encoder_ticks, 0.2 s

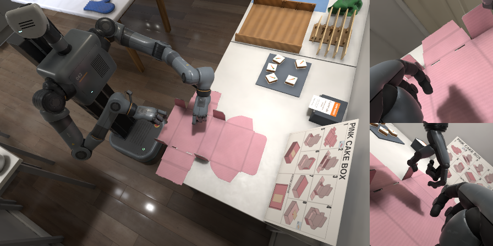R joints 12 28 -44 137 -6 -84 44, 476 -51 901, 27 6 -96, 94 22 27, 29, tips 17 15 108, 27 78 108, 6 44 75, -13 40 67. L joints 54 25 -29 76 71 -83 -39, 654 47 880, 0 1 -100, -19 98 1, 29, tips 17 -15 108, 27 -77 109, 6 -44 75, -13 -40 67. Torso joints 582. Base. Camera 922 -344 1768, -32 33 -89, 89 43 -17
2189,2371,1552,3611,1984,1091,2546,29,17,15,108,27,78,108,6,44,75,-13,40,67,2659,2328,1723,2909,2857,1105,1600,29,17,-15,108,27,-77,109,6,-44,75,-13,-40,67,582,0,0,2048

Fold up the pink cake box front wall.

2189,2371,1552,3611,1984,1091,2546,29,17,15,108,27,78,109,6,44,76,-13,40,67,2660,2327,1723,2907,2857,1105,1600,29,17,-15,107,27,-77,109,6,-44,75,-13,-40,67,582,0,0,2048
